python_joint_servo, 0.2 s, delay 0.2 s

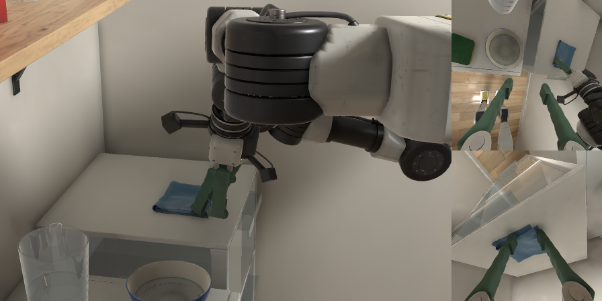R joints 41 10 -18 97 -8 -93 -132, 635 -261 901, 41 -15 -90, 38 92 2, 46. L joints 112 16 -97 96 -59 -4 171, 560 -22 1041, 15 -39 -91, 0 -92 39, 64. Torso joints 522. Camera 351 1103 1582, 17 -91 -38, -98 -18 1
right.servo_j([0.712, 0.169, -0.317, 1.686, -0.147, -1.615, -2.300])
right.gripper.move(0.046)
left.servo_j([1.952, 0.286, -1.692, 1.672, -1.031, -0.068, 2.977])
left.gripper.move(0.064)
torso.move(0.522)

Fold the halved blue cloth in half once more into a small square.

right.servo_j([0.721, 0.153, -0.292, 1.731, -0.160, -1.673, -2.313])
